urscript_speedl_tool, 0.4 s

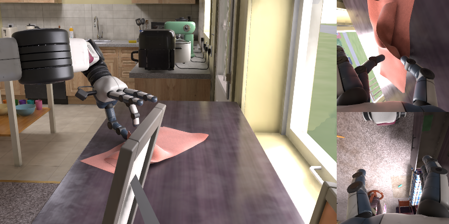R -748 153 184, 0 100 0, 100 0 -4, 126, tips 0 -75 145, 23 74 147, 0 74 147, -23 74 147. L -96 288 849, 52 70 -49, -51 72 48, 36, tips 0 28 145, 23 -103 129, 0 -26 146, -23 -102 130. Camera 1382, 0 28 96, 100 -1 0

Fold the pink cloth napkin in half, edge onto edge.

speedl(in_tool([0.000, 0.000, 0.000, 0.00, 0.00, 0.00]), a=5) # right
rq_move(0) # right
set_thumb([0.000, 0.000, 0.000]) # right
set_index([0.000, 0.000, 0.000]) # right
set_middle([0.000, 0.000, 0.000]) # right
set_ring([0.000, 0.000, 0.000]) # right
speedl(in_tool([0.005, 0.012, -0.033, 0.00, 0.00, 0.00]), a=5) # left
rq_move(182) # left
set_thumb([0.000, 0.000, 0.000]) # left
set_index([0.000, 0.000, 0.000]) # left
set_middle([0.000, 0.000, 0.000]) # left
set_ring([0.000, 0.000, 0.000]) # left
